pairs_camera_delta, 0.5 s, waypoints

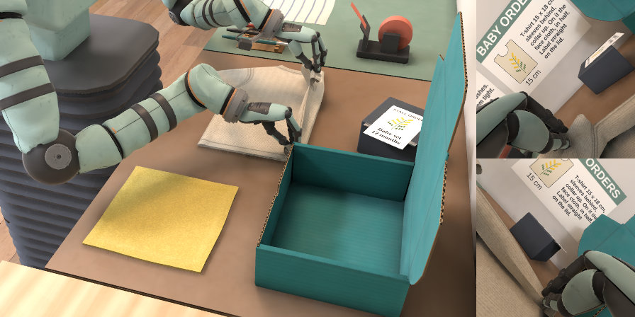R 102 -28 1009, 51 75 42, 81 -26 -52, 0, tips 11 32 104, 18 38 104, 5 43 106. L 166 -196 1140, 44 76 48, -87 22 44, 0, tips 12 -32 106, 19 -44 106, 5 -43 106. Base. Camera 642, 0 -78 -63

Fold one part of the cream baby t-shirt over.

R: position x=+0 y=+0 z=+0 thumb thumb_x=+6 thumb_y=+31 thumb_z=-17 index index_x=-3 index_y=-20 index_z=-12 middle middle_x=-1 middle_y=-12 middle_z=-7 | L: position x=+15 y=-1 z=-5 rotation rx=+0.5 ry=-0.1 rz=+1.8 thumb thumb_x=+5 thumb_y=-37 thumb_z=-20 index index_x=-4 index_y=+24 index_z=-13 middle middle_x=-1 middle_y=+12 middle_z=-8
